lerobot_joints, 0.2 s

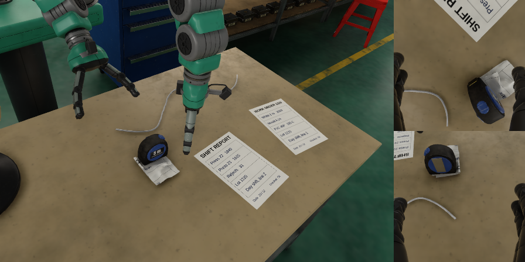R joints -32 8 26 37 37 -25 45, 604 -41 104, 77 -11 -63, -16 -99 -2, 126, tips 0 -75 146, 12 74 147, -12 74 147. L joints -8 21 -2 10 2 25 138, 779 76 72, 4 -1 -100, 60 -80 3, 126, tips 0 76 146, 12 -74 147, -12 -74 147. Camera 1099 -372 602, -39 60 -70, 74 66 14
{"right_j1.pos": -32.4, "right_j2.pos": 7.8, "right_j3.pos": 26.3, "right_j4.pos": 36.6, "right_j5.pos": 37.1, "right_j6.pos": -24.6, "right_j7.pos": 44.8, "right_grip.pos": 100, "right_thumb_x.pos": 0.0, "right_thumb_y.pos": -75.0, "right_thumb_z.pos": 145.5, "right_index_x.pos": 11.5, "right_index_y.pos": 74.3, "right_index_z.pos": 146.9, "right_middle_x.pos": -11.5, "right_middle_y.pos": 74.2, "right_middle_z.pos": 146.9, "left_j1.pos": -8.4, "left_j2.pos": 20.7, "left_j3.pos": -1.7, "left_j4.pos": 10.3, "left_j5.pos": 1.7, "left_j6.pos": 24.8, "left_j7.pos": 138.0, "left_grip.pos": 100, "left_thumb_x.pos": 0.0, "left_thumb_y.pos": 75.5, "left_thumb_z.pos": 145.7, "left_index_x.pos": 11.5, "left_index_y.pos": -74.4, "left_index_z.pos": 146.9, "left_middle_x.pos": -11.5, "left_middle_y.pos": -74.2, "left_middle_z.pos": 146.8}

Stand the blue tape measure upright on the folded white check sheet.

{"right_j1.pos": -32.7, "right_j2.pos": 7.6, "right_j3.pos": 19.9, "right_j4.pos": 36.6, "right_j5.pos": 41.8, "right_j6.pos": -22.4, "right_j7.pos": 53.3, "right_grip.pos": 100, "right_thumb_x.pos": 0.0, "right_thumb_y.pos": -74.9, "right_thumb_z.pos": 145.6, "right_index_x.pos": 11.5, "right_index_y.pos": 74.2, "right_index_z.pos": 147.0, "right_middle_x.pos": -11.5, "right_middle_y.pos": 74.1, "right_middle_z.pos": 147.0, "left_j1.pos": -8.5, "left_j2.pos": 20.6, "left_j3.pos": -1.4, "left_j4.pos": 10.5, "left_j5.pos": 1.5, "left_j6.pos": 24.8, "left_j7.pos": 142.1, "left_grip.pos": 100, "left_thumb_x.pos": 0.0, "left_thumb_y.pos": 74.6, "left_thumb_z.pos": 145.8, "left_index_x.pos": 11.5, "left_index_y.pos": -73.7, "left_index_z.pos": 147.1, "left_middle_x.pos": -11.5, "left_middle_y.pos": -74.1, "left_middle_z.pos": 146.9}
